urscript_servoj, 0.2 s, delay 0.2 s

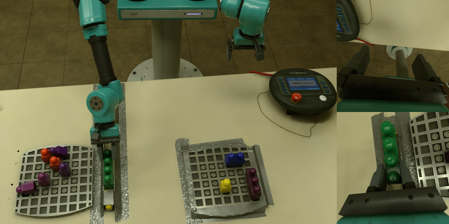R joints 2 66 68 -85 10 66, 936 -222 78, 69 5 -72, 7 -100 0, 31. L joints -8 32 97 -24 56 23, 637 255 253, 0 0 -100, 0 -100 0, 94. Camera 1503 -39 1168, -56 2 -83, 2 100 1
servoj([0.0342, 1.1506, 1.1913, -1.4797, 0.1759, 1.1604]) # right
rq_move(172) # right
servoj([-0.1423, 0.5573, 1.6953, -0.4195, 0.9832, 0.3935]) # left
rq_move(0) # left

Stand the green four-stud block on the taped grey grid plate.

servoj([-0.0416, 1.1415, 1.2004, -1.4499, 0.2310, 1.1829]) # right
rq_move(255) # right
